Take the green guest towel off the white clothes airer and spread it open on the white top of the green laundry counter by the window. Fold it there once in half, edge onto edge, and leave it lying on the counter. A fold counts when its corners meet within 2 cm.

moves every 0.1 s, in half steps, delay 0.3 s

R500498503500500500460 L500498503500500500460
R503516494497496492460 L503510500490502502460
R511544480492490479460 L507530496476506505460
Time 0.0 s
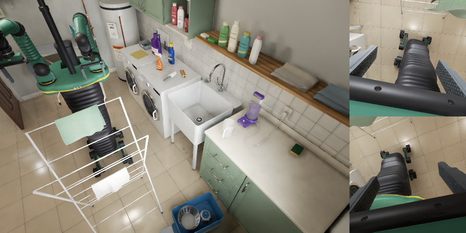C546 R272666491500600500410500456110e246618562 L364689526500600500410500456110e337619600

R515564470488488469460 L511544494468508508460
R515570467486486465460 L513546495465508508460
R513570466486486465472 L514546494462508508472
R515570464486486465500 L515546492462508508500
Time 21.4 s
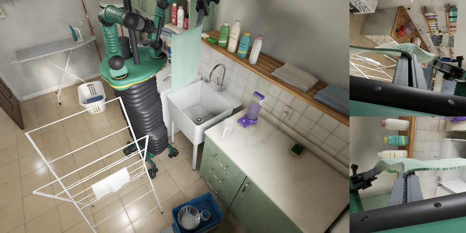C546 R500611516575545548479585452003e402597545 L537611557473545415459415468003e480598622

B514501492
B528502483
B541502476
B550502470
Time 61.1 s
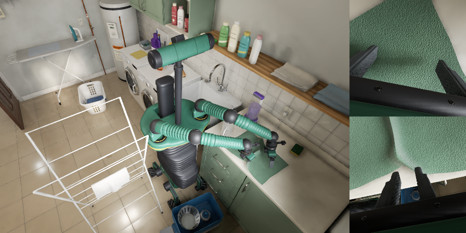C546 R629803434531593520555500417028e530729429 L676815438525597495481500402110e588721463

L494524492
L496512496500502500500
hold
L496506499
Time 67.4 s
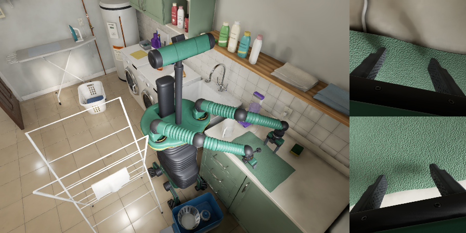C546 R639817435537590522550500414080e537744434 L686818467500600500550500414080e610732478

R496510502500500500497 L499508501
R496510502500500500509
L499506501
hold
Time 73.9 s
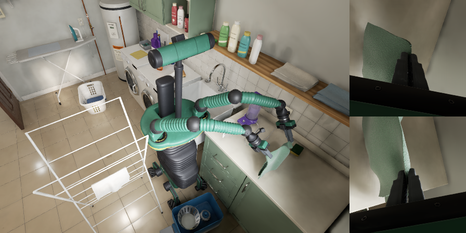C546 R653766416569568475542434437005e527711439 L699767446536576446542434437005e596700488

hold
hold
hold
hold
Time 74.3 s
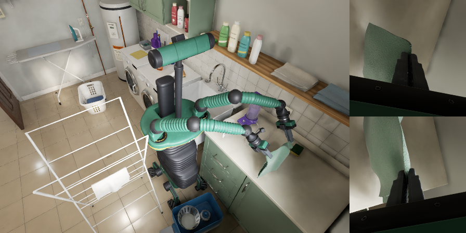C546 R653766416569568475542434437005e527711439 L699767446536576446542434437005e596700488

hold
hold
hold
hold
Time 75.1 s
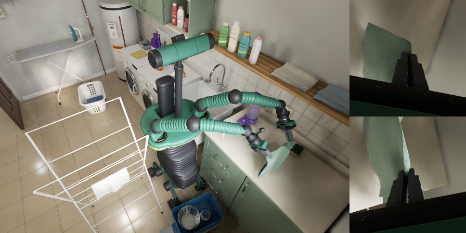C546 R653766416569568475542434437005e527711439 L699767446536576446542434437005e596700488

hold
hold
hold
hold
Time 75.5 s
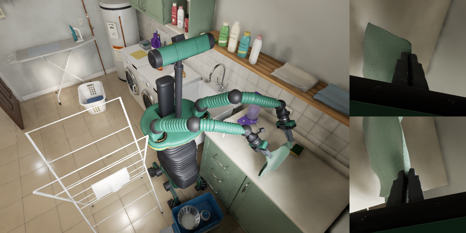C546 R653766416569568475542434437005e527711439 L699767446536576446542434437005e596700488

hold
hold
R478522526504500501500 L477500525503500503500
R460548551507500504500 L458510551507500504500
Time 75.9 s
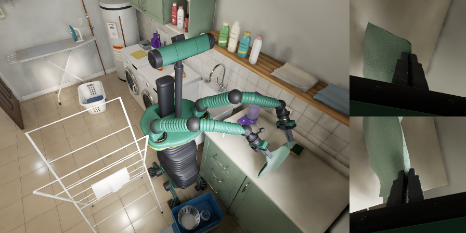C546 R653766416569568475542434437005e527711439 L699767446536576446542434437005e596700488

R451562564510500507500 L447528568510500507500
R452562565512500508500e495490506 L447546571512500508500
R456566561512500508500 L451560569512500508500
R460566553512500508500 L454568564512500508500e501502499
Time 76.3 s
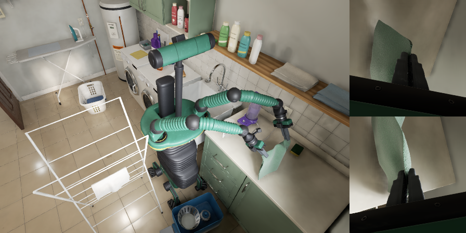C546 R648773422568570478543437435005e525708440 L694769453535578448543437435005e594697489

R462564549509500508500e506504500 L456570561512500508500
R463562548509500508500e507512493 L458568556510500507500
R465558546509500505500e508514494 L460568553509500505500
R467558546509500505500e508516494 L460568553509500505500
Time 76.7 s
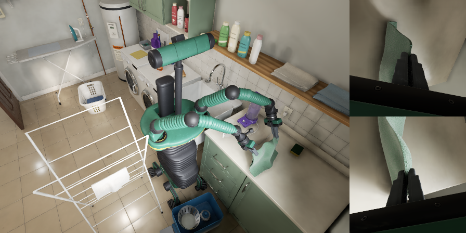C546 R640787434564575483546445430005e524705443 L685783467531583454546444431005e591694491

R469558545507500504500e511518491 L460568553509500505500
R467556543506500505500e511518494 L462566552506500505500
R469550539506498505500e510518495 L466560548506500505500
R471542536507498504500e510518493 L470550540507500504500
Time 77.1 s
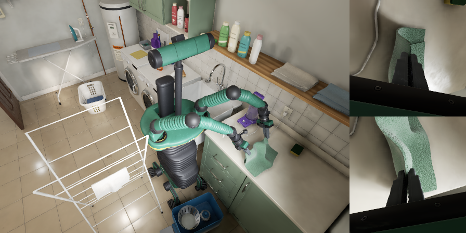C546 R634800444561578487548451427005e525706442 L677798478528587459548450428004e593695492

R474536533506500503500e510518490 L473542535506500503500
R475530529504500501500e508516494 L474536530503500503500
R477528528503500503500e508516494 L477534530503500503500
R478526529503500503500e508516497 L478532529504500501500
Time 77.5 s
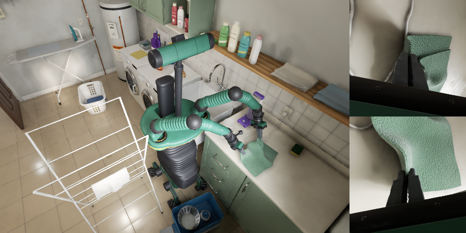C546 R629811452559580491550455426005e527709441 L671810487525589463549455426004e597698493

R485516519 L485520519
L493504507501500501500
R496498502501500501500 L496496502
hold
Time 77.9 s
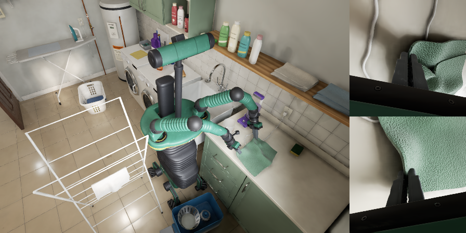C546 R625817457558581492550457425006e528712440 L667818493524590464550457425004e600700494

hold
hold
hold
hold
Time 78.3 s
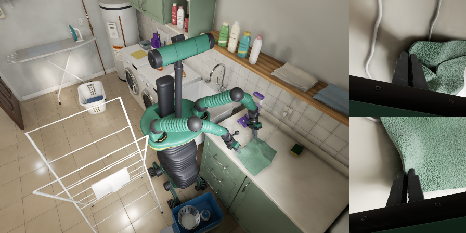C546 R625817458557582493550458425006e528712440 L667818494523591465550458424004e601700494

hold
L500498500
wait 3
L499496513509500505500
L499496524517500511500
L499498530522500515500
L501498531523498516500
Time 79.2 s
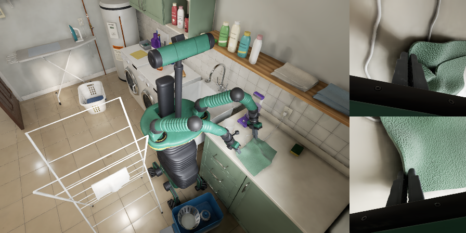C546 R625817458557582493550458425006e528712440 L667818494523591465550458424004e601701494

L501496531524498515500
L502496530522500512500
L501496523514500508500
R494498497
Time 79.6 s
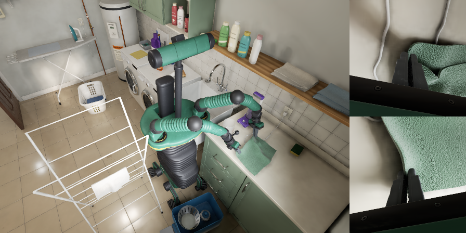C546 R625817458557582493551458425006e528712440 L667818499514596477553473420004e601704489

hold
hold
hold
R494498495499502499522 L500496503500500497524
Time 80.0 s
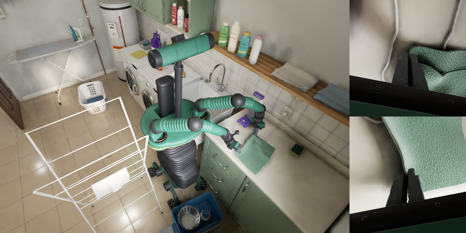C546 R625817458558581494551458425006e528712440 L668818502508599487555485418004e602707486

hold
R493498496499502501500
R497496500
hold
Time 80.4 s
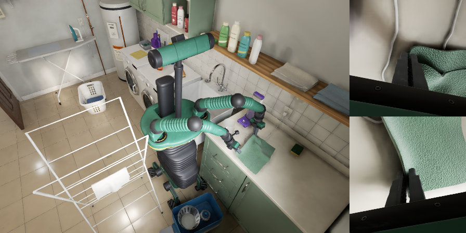C546 R625818458558581493550458425014e528712440 L668818503508599487555484418004e602707486

hold
hold
hold
hold
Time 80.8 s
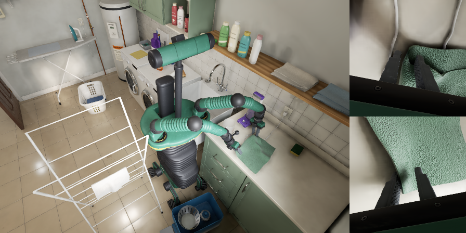C546 R625817458557582493550458424028e528712440 L668818503509599487555484418028e602707486

hold
R489486500 L497484500
R476466502 L496462499
R465448502 L496446493501500501500
R460442501 L498442484
R463438495 L505446466503500503500
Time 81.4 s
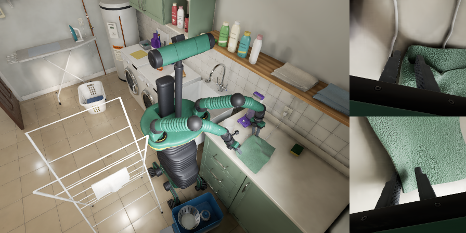C546 R624816458557582493550458425028e528711440 L668817503509599487554484418028e601706486

R466436490 L514450444506500503500
R466436487 L519458427506500503500e489518465
R469438487 L519464422506500503500
R473440485 L520470420504500504500
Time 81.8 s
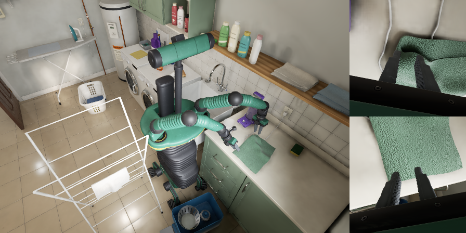C546 R616804457558581492550457425028e520701441 L669806498507599488555486417028e597703485

R474442487 L522472422504500504500
R480454489 L517480439503500503500
R490476496 L508488469
hold
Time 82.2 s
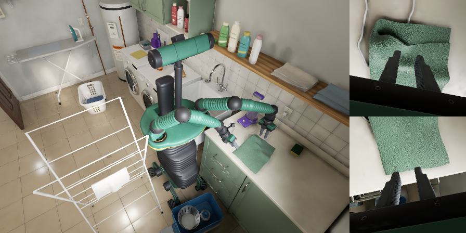C546 R611792454558581492550457425028e510693441 L673799481505600493555492417028e595706479

R497498503 L497496503
hold
L497500500500500500517
R497496500 L504518490501494501500
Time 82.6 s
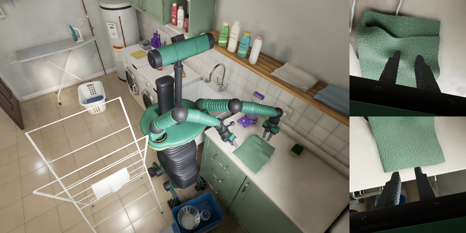C546 R609788453558581493550458425028e506690440 L675797475504600494555493417028e596710477

L511538483504490501500
L515550481504488501500
L515550481503488503500
L514548480503488503500
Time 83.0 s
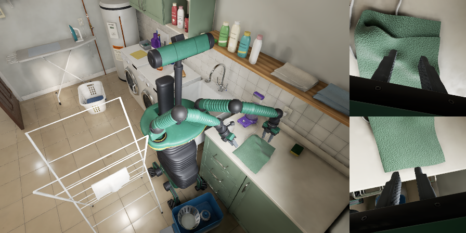C546 R609787453558581493550458425028e505690440 L676800474503600495558494418045e597711477

L512548481504488501500
L509542484504490501500
L505534489501494501500e517542497
L503526494
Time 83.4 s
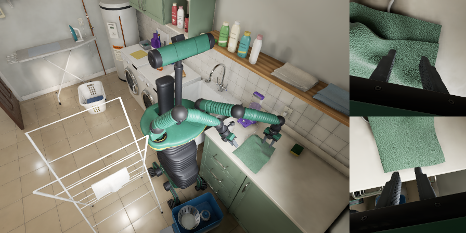C546 R609787453557581493550458425028e505690440 L680811470501600499565498424045e602721475

L500522497
L499518499
L497518500
L496510502
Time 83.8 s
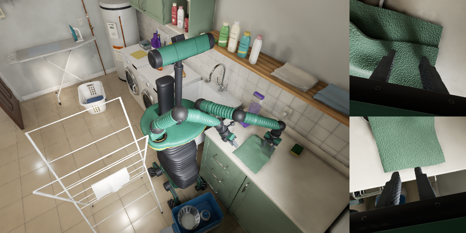C546 R609787453557582493550458425028e505690440 L681819468500600500567500426045e606729474

L497504503
L502504507
L507504513
L512504519500502500500
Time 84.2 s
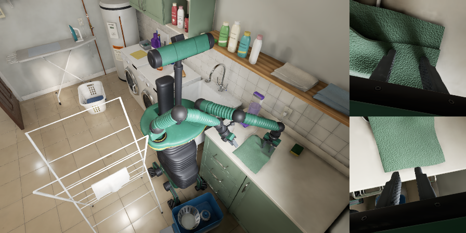C546 R609787453558581493550458425028e505690440 L681821467500600500567500426045e606731474

L515504522
L515504522501504499500
L512504522
L512504522500504500500
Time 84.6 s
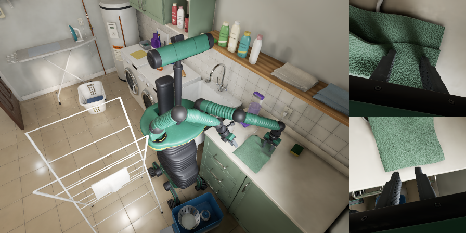C546 R609787453558581493550458424028e506690440 L683821469500600499567500426045e608731475

L512504519
L513504521501502499500
L512504519501504499500
L508504515
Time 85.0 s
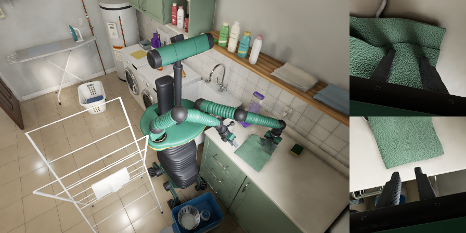C546 R609787453558581493550458425028e506690440 L686822473500600499565500424045e610732478

hold
hold
hold
L500480506501502499500
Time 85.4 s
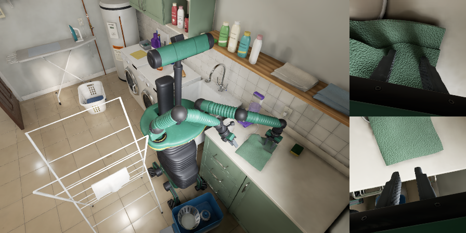C546 R609787453558581493550458425028e506690440 L687822475500600500564500423045e612733480

L502458507501506499500
L503454506500518497500
L502462504501530496500
L503472503501538493500
L504480501501540493500e494492497
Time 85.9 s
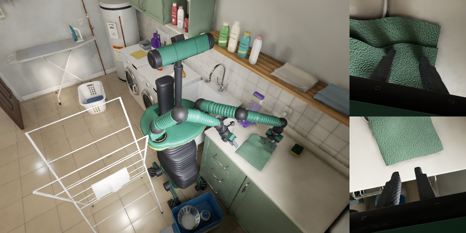C546 R609787453557582493550458425028e506690440 L688818476500600500562500422045e611731480

L504486501500540494500
L503488503500538494500
L504488504500538494500
L504488504501538493500
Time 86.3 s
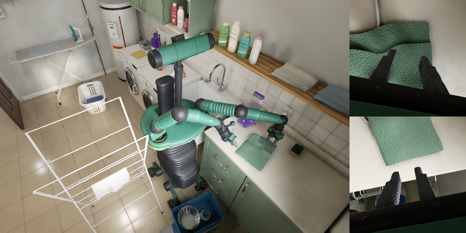C546 R609787453558581493550458425028e505690440 L689813476504600500541498409045e610727480

L503488503503538494500
L504488501501538496500
L506488503500538494500
L504488504500538494500
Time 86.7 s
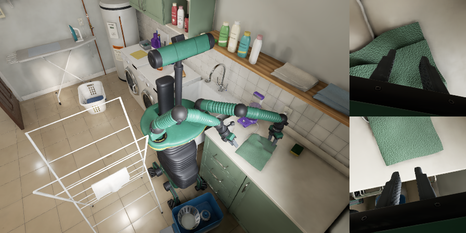C546 R609787453557581493550458425028e505690440 L691811477508600498514497401045e609724481

L503488503500538494500
L503488503500540494500
L504486501501540493500e502492507
L503486503501538493500e502494504
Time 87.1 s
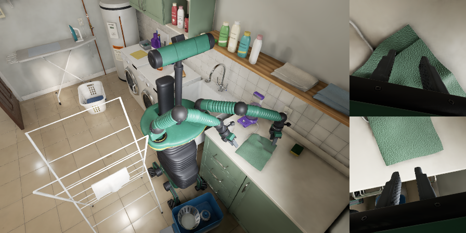C546 R609787453557582493550458425028e505690440 L693809477511599496486497401045e609721483

L503488503500538494500
L503490503500536494500
L501490501500522497500
hold
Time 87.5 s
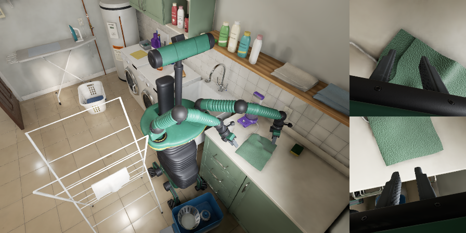C546 R609787453557581493550458425028e505690440 L694808477513599493458499409045e609719484

L497496500
hold
hold
L504514498502506504507
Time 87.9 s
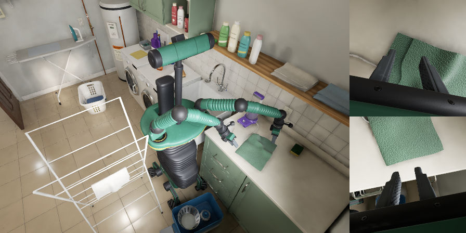C546 R609787453557581493550458425028e505690440 L695806478514599490444500417045e609717486

L508532494502512510500
L511542494503514514500
L511540494502514516500
L510534495500510511500
L504528498500506506500
